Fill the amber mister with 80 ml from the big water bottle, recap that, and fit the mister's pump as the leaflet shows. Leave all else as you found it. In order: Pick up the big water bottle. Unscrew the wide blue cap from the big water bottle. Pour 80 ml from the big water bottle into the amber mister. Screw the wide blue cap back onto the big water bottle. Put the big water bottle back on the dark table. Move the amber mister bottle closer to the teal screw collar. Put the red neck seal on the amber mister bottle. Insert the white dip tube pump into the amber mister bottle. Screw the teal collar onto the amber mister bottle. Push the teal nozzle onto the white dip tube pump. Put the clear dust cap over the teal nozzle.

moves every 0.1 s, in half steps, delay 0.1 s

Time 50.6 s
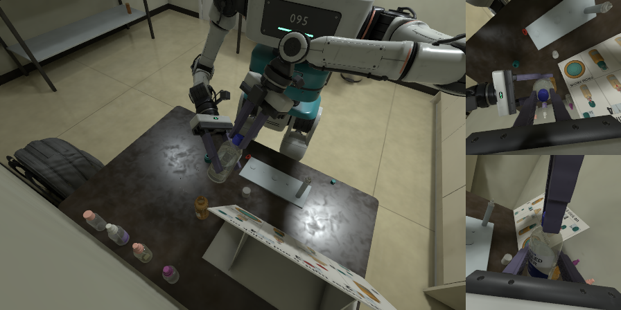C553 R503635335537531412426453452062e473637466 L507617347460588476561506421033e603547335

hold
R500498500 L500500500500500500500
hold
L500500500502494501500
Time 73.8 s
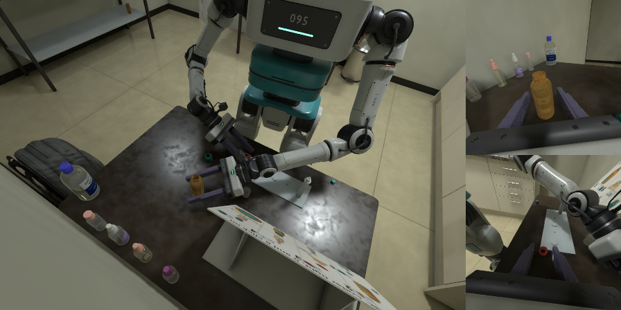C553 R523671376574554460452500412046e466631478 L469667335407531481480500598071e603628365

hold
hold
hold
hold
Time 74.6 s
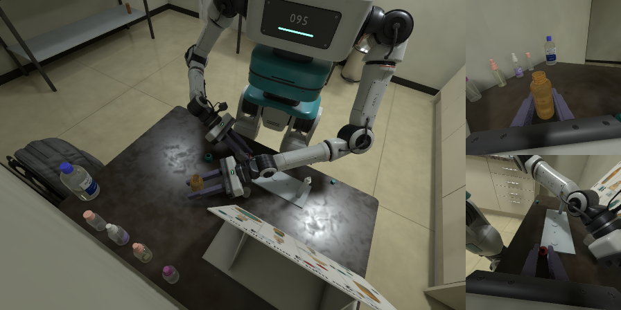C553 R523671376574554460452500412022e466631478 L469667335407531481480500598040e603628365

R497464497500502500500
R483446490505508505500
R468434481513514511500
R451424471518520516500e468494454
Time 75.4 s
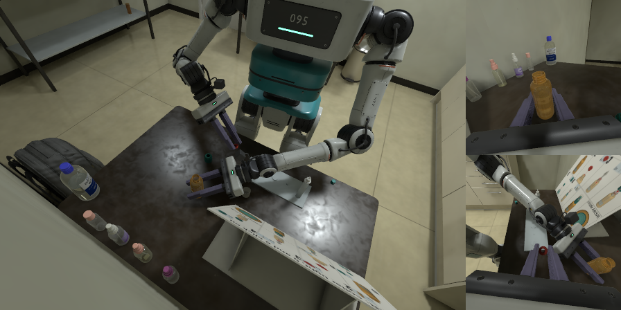C553 R506644367551575457431505428022e455628464 L469667335407531481480500598040e603628365

R403456442529534524500
R402478440527532524500e470450398
R408500439524530523500e463436419
R424520443519524520500e469442444
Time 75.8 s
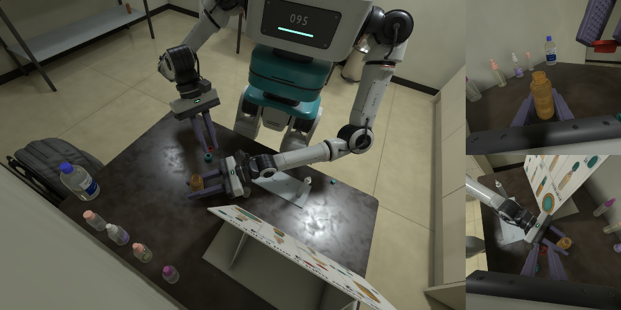C553 R486637354526590465415505448022e447619438 L469667335407531481480500598040e603628366

R443530453514518515500e490466459
R466526469508512508500
R483518482503506505500
R494510491
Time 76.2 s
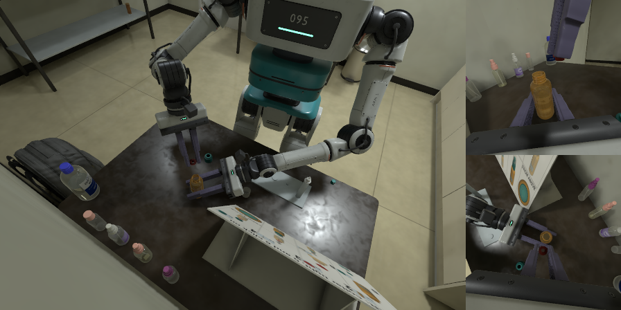C553 R475642345514595473409502460022e443611428 L469667335407531481480500598040e603628366

R497504497
R498502499500502500500
hold
hold
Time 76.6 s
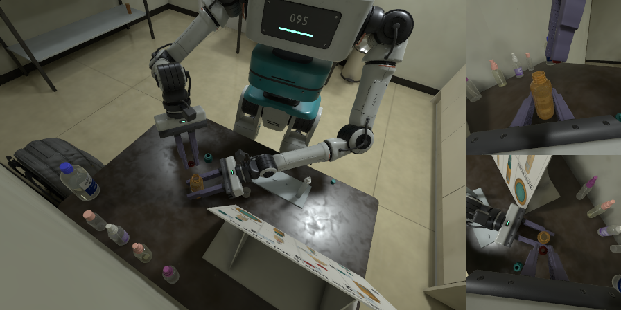C553 R474643344513595473408501461022e444611428 L469667335407531481480500598040e603628365

hold
hold
R508502490
R513506476
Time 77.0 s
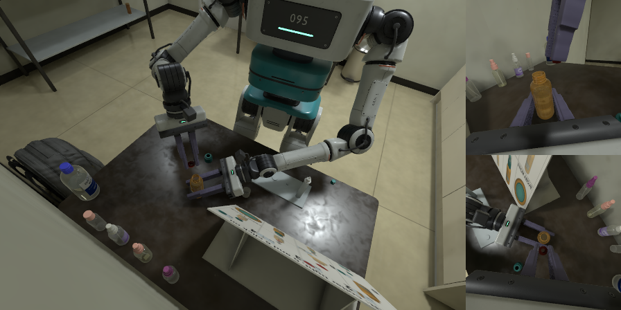C553 R474643344513595473408501461022e444611427 L469667335407531481480500598040e603628365

R515506467
R516506465
R514504472
R508504483
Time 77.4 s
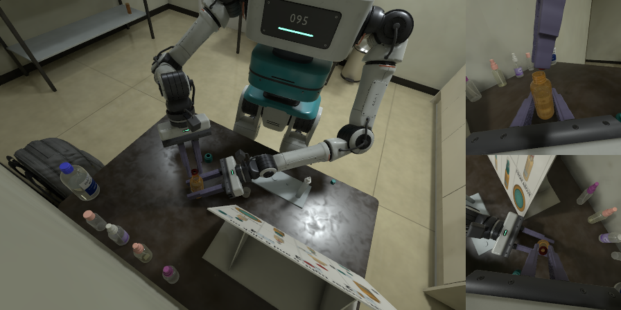C553 R477645337513595473408501460022e447610422 L469667335407531481480500598040e603628365

R504506493
R501512498
R500512500
R500510500
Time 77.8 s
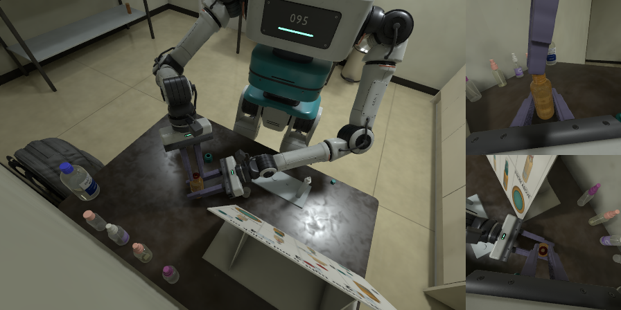C553 R478646336513595473408501460022e448611420 L469667335407531481480500598040e603628365

hold
hold
R500500500500500500500
hold
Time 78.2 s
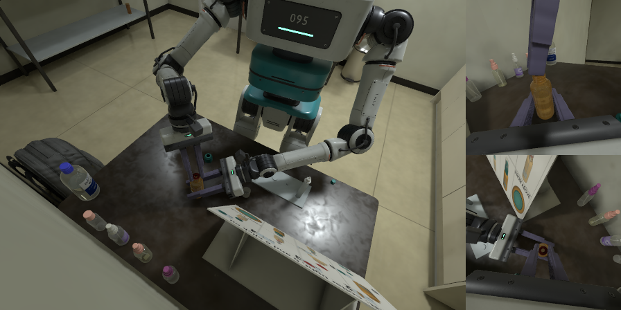C553 R478646336513595472408501460022e448611420 L469667335407531481480500598040e603628365

hold
hold
R500500500500500500515
hold
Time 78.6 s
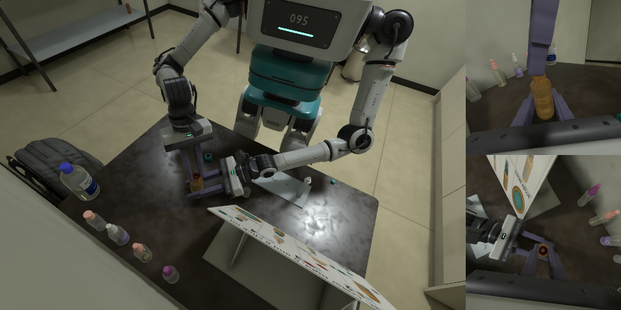C553 R478646336513595472408501460022e448611420 L469667335407531481480500598040e603628365

hold
hold
hold
hold
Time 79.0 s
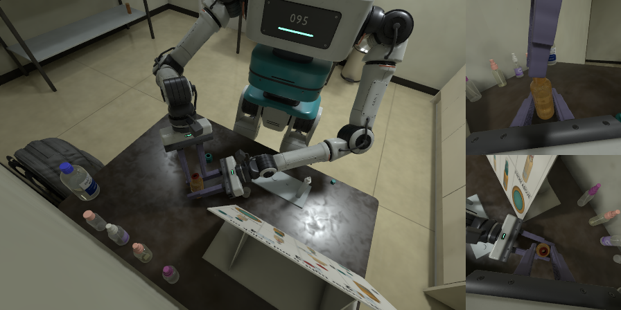C553 R478646336513595472408501460037e448611420 L469667335407531481480500598040e603628365

hold
hold
L500500500500500500523
hold
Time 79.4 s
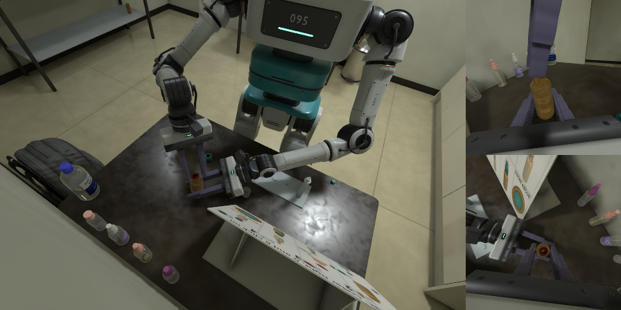C553 R478646336513595472408501460037e448611420 L469667335407531481480500598040e603628365

hold
hold
hold
hold
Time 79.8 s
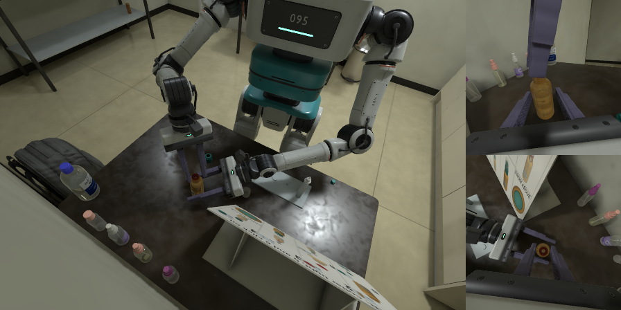C553 R478646336513595472408501460037e448611420 L469667335407531481480500598063e603628365

hold
hold
hold
hold
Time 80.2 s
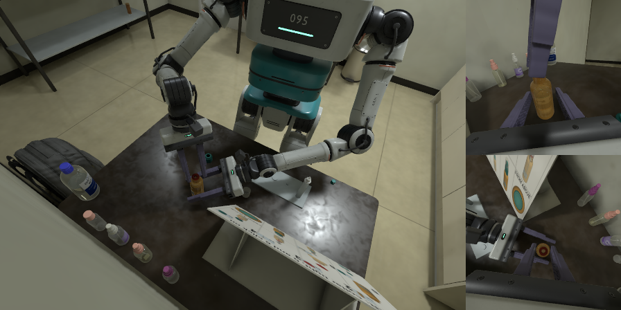C553 R478646336513595472408501460037e448611420 L469667335407531481480500598063e603628365

L500500498
hold
hold
hold
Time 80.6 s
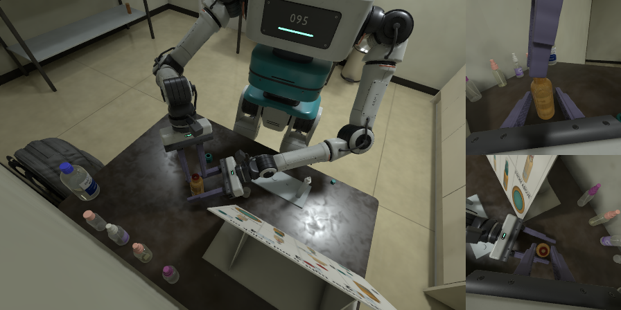C553 R478646336513595472408501460037e448611420 L469667335407531481480500598063e603628365

R499486502 L517494504
R496470507498498500535 L535488508
R492460510490496494500 L546486509e550516520
R491464513480492485500 L549484513500500500474e552512520
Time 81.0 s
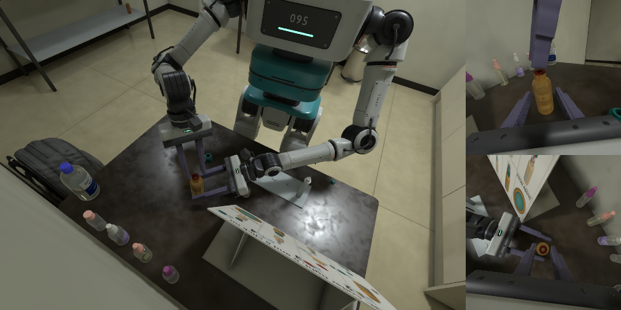C553 R478642336513595471409500459037e447610420 L474665336407531481480500598063e607629366

R489494513463486476500 L550482512
R489524513450480467500 L554478509500500498500
R492538510445478462500e504550646 L566468508502502491500
R494538508443480463500e527548623 L582458506502502485500
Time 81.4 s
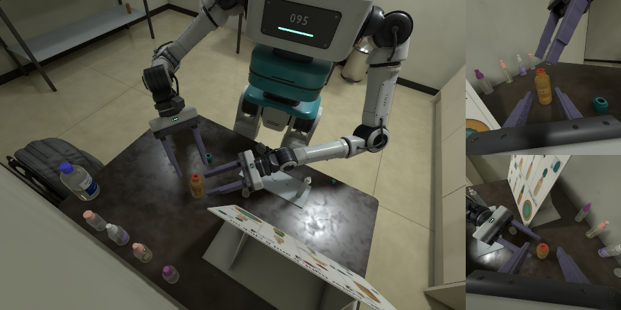C553 R475642339536577448415505448072e442615441 L486661338408533481480500598048e619631370

R495542505444480465500e545548590 L596452503503504481500
R493544506447482468500e558550549 L602452503505504478500
R495554503459488475500 L608454502504504476500
R499562502473492484500 L612456503504506474500
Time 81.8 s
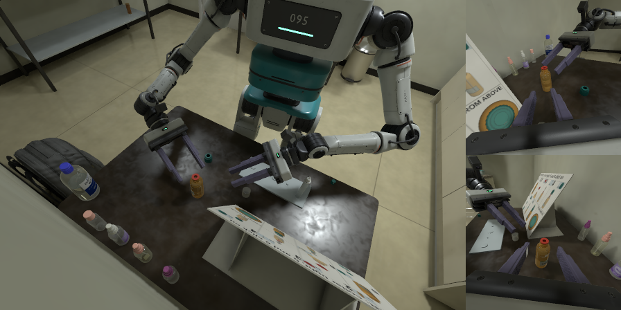C553 R474652341560540431424502435072e451625460 L508650339413547484482501598037e637623366

R502554500486496493500 L615458500505506472500
R502538500 L619462499505506472500
R502518500 L621468498505506472500
L623470496505506472500
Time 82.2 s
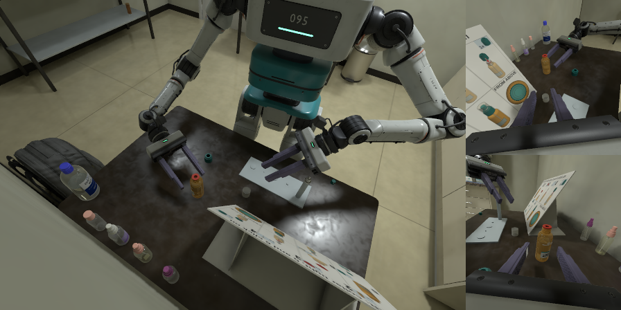C553 R474662341563530429425500433072e459631458 L533641339424564488486501599037e656605361

L621474496506504474500
L618480495506504476500
L606486494505504480500
L587492493502504485500
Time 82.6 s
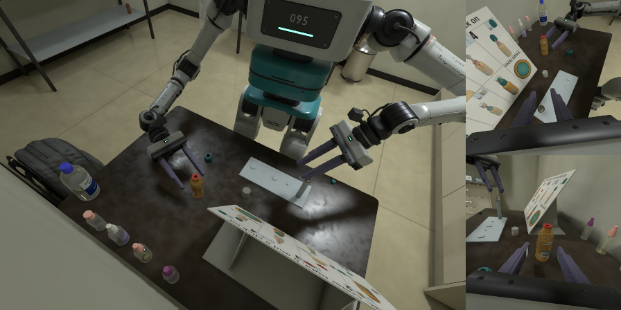C553 R474662341563531429425499433072e459631458 L559636338437578493489500599037e672584366

L558498494501502489500
L534500496
L518500498501500498500
L510500498501500498500
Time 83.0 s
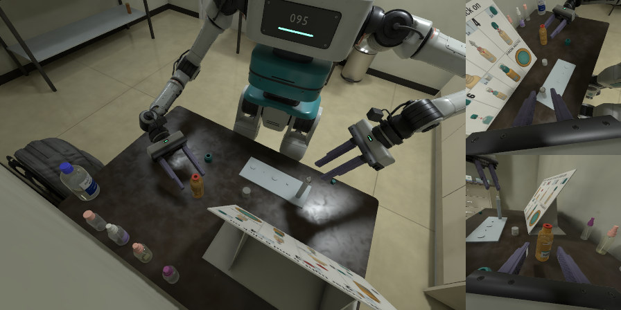C553 R474662341563531429425499433072e459631458 L571636337442581494490500600037e678573371

hold
hold
hold
hold
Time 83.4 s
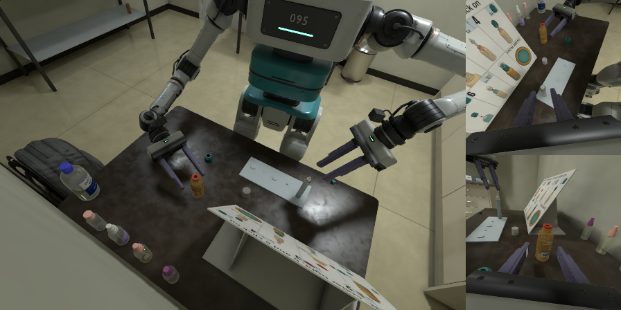C553 R474662341563531429425499433072e459631458 L571636337443582495490500600037e678572372

hold
R511506485 L485512498
R523514469 L470526495
R531518461502500500500 L467532492
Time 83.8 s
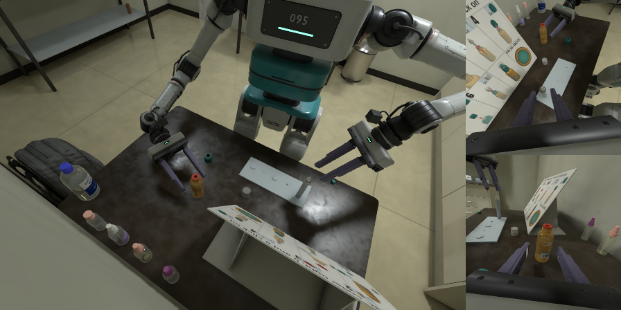C553 R476663339563531429425499433072e459631457 L569637337443582495490500600037e677574371

R532516463 L469528493
R526510471500500500500 L474522496
R518508481 L483518496e486516487
R508504492 L491510498
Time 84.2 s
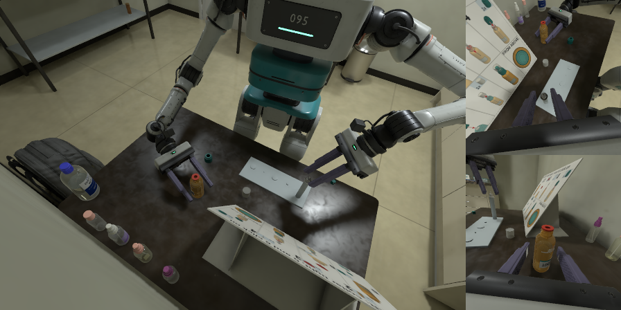C553 R482666332564531429426500433072e462633450 L563643335443582495490500600037e672584366

R501502498
hold
R500500500500500500463 L500500502498500500472
hold
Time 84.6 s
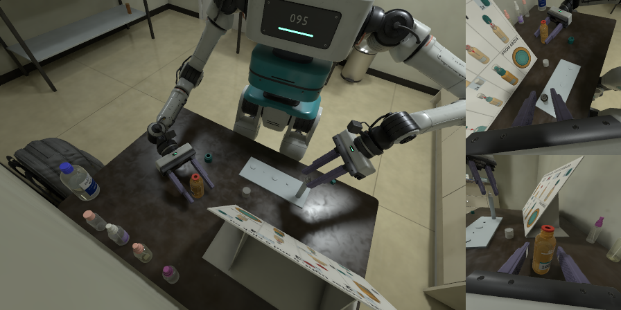C553 R483666331564531429426500433072e463633449 L562644335443582494490500600037e671584365

hold
hold
hold
hold
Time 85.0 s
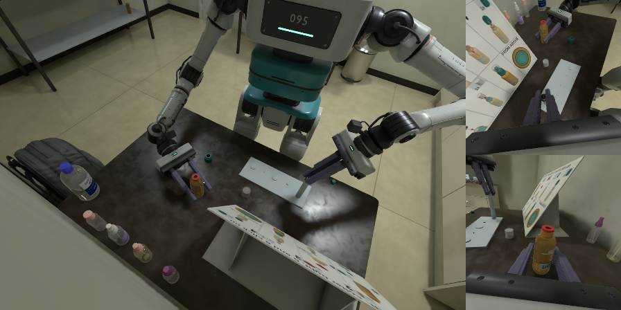C553 R483666331564531429426500433041e463633449 L562644335443582494490500600011e671584365

hold
hold
hold
hold
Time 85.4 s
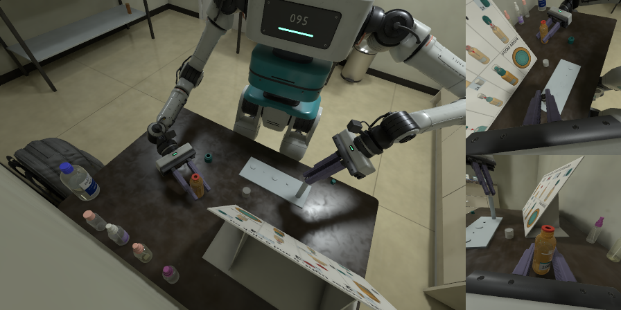C553 R483666331564531429426500433041e463633449 L562644335443582494490501600011e671584365

L500482500
L500462500
L502452500
L500448500
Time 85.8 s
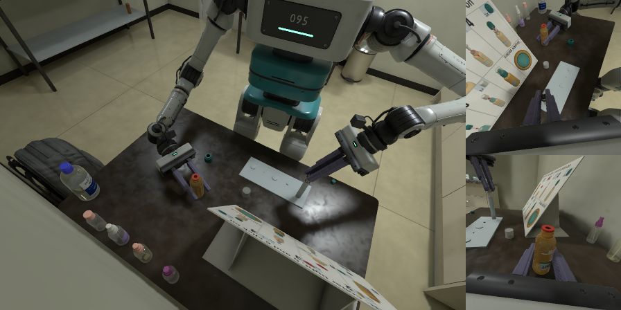C553 R483666331564531429426500433041e463633449 L562639335443582494490501600011e672583365

L500446500
L500444500
L500444500
L498446500
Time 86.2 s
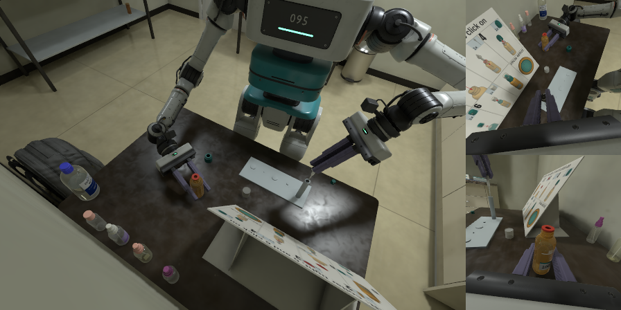C553 R483666331564531429426500433041e463633449 L562626335443582494490501600011e672580364

L494448500
L485448500
L459452500
L426460500
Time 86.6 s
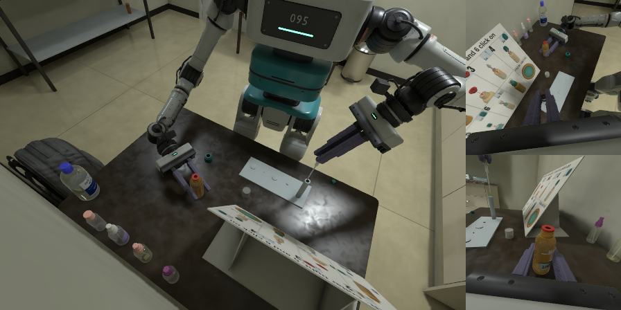C553 R483666331564531429426500433041e463633449 L560615335443582494490501600011e669579361

L399468499
L385472500
L379480502500500500500
L379488502
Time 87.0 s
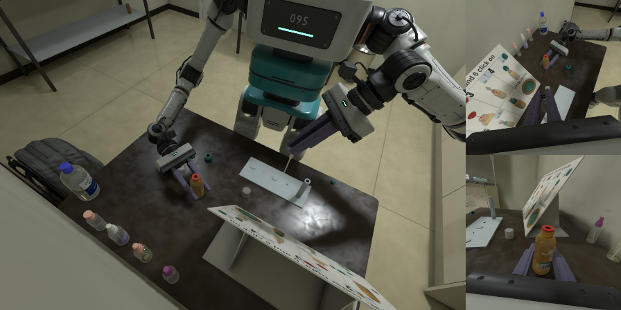C553 R483666331564531429426500433041e463633449 L537608335443582494491500600011e647586345

L378494500
L376500500
L377510502
L379516502
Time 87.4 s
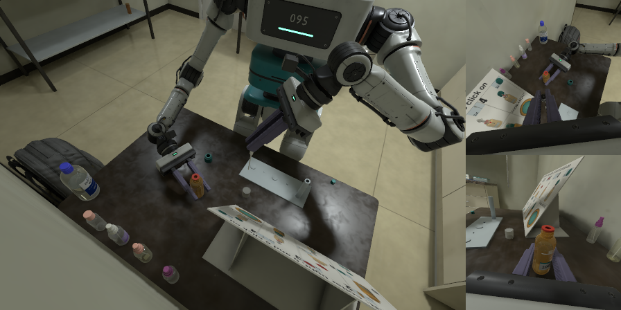C553 R483666331564531429426500433041e463633449 L510607336443582495491500600011e619586336

L380522499
L386528500
L403532500
L425532498
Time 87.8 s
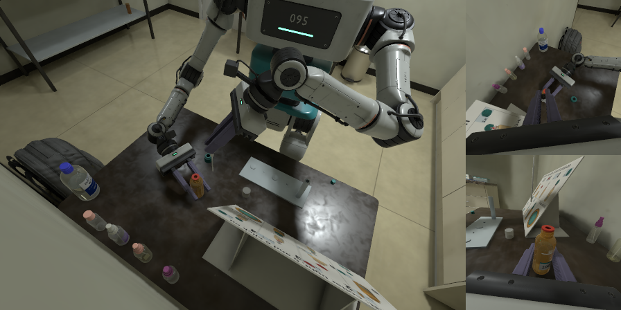C553 R483666331564531429426500433041e463633449 L485612337444583495491500600011e595585337

L450524498
L471514499
L487508497
L495504497
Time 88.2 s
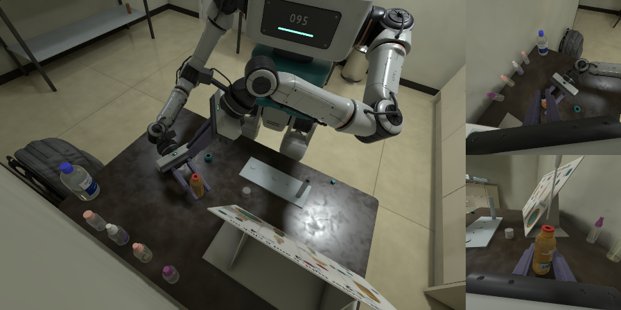C553 R483666331564531429426500433041e463633449 L475617337443582494490500600011e585586340

hold
hold
hold
hold
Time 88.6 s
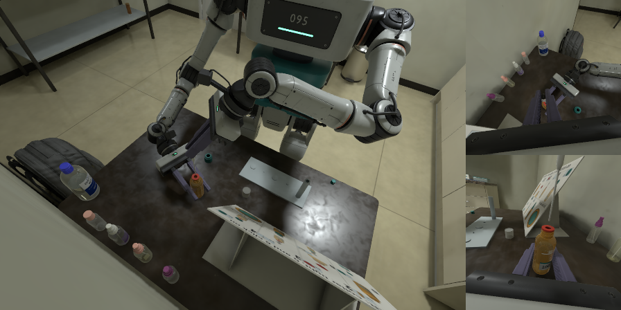C553 R483666331564531429426500433041e463633449 L475617337443582494490500600011e585586340

hold
L498512500
L498524500
L498534500
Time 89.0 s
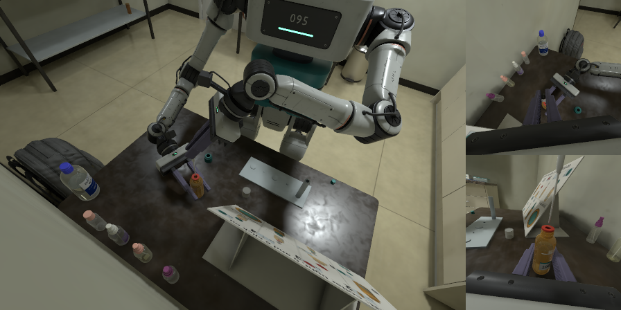C553 R483666331564531429426500433041e463633449 L475619337443582494490500600011e585587340

L500538500
L500554500
L500566500
L502568500
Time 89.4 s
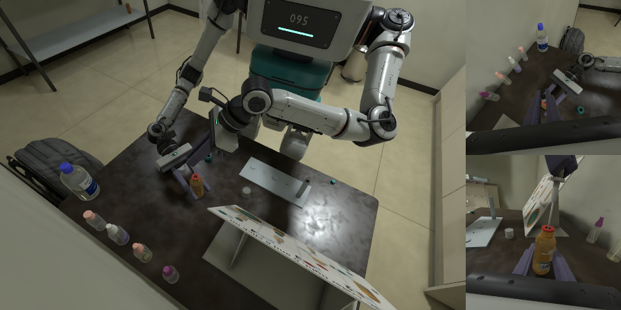C553 R483666331564531429426500433041e463633449 L475629337443582494491500600011e586591341

L502562500
L500548500
L500536500
L500526500
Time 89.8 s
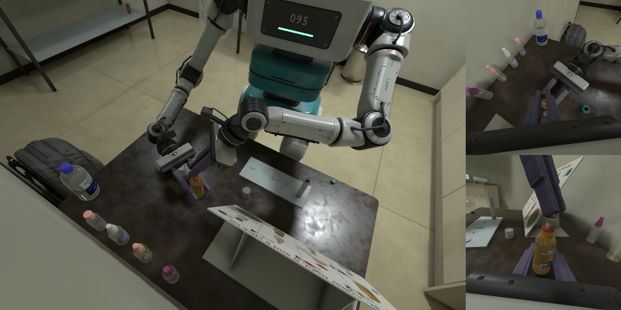C553 R483666331564531429426500433041e463633449 L475641337443582494490500600011e588597343

L500522500
L500512500
hold
hold
